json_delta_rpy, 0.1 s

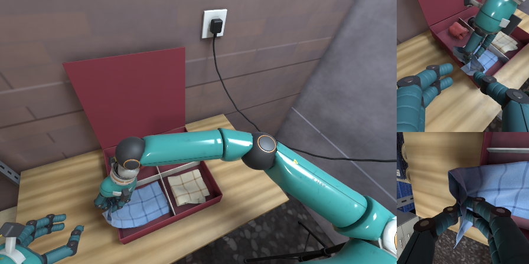R 532 264 869, 4 42 -90, 4 -91 -42, 0, tips 0 -5 147, 12 5 148, -12 5 148. L 484 346 960, 50 -55 -67, -74 -67 0, 30, tips 0 24 146, 12 -23 147, -12 -23 147. Base. Camera 252 191 1447, 53 -39 -75, -51 -85 8

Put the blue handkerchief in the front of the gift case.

{"right": {"position": {"x": 1.2, "y": -0.5, "z": -4.4}, "rotation": {"roll": 1.4, "pitch": -0.7, "yaw": 1.0}}}
